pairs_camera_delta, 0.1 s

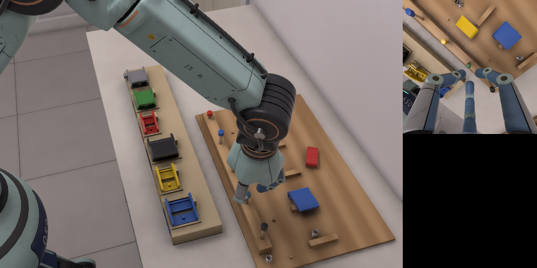R 91 98 854, 0 53 85, 48 74 -47, 20, tips 0 -17 146, 17 10 147, -14 8 146. Base. Camera 794, 0 -69 -73

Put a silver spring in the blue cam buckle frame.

position x=+43 y=+11 z=-9 rotation rx=-4.0 ry=+3.1 rz=+3.3 grip=-1 thumb thumb_x=+0 thumb_y=-1 thumb_z=+0 index index_x=-2 index_y=-1 index_z=+0 middle middle_x=-1 middle_y=+1 middle_z=+1 | base forward=+0 left=+0 turn_left=+0.0
